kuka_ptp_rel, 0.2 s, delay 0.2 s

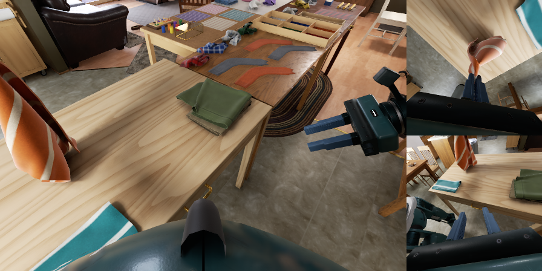R joints 106 86 -115 117 -42 52 -72, 387 -236 1101, 15 80 -58, 98 -18 0, 38. L joints 102 62 -75 74 76 -109 -89, 505 498 1232, 15 18 -97, -99 11 -13, 4. Torso joints 490. Base. Head 0 48. Camera 108 0 1416, 67 0 -74, 0 -100 0

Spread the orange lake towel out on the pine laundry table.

R: PTP_REL {A1 -0.56, A2 -0.17, A3 -0.43, A4 -0.19, A5 0.15, A6 -0.58, A7 -0.88}
L: PTP_REL {A1 4.37, A2 -1.73, A3 -4.82, A4 1.85, A5 5.85, A6 1.23, A7 5.97}
L: GRIP(0.0)
SET_torso({t1 5.0})
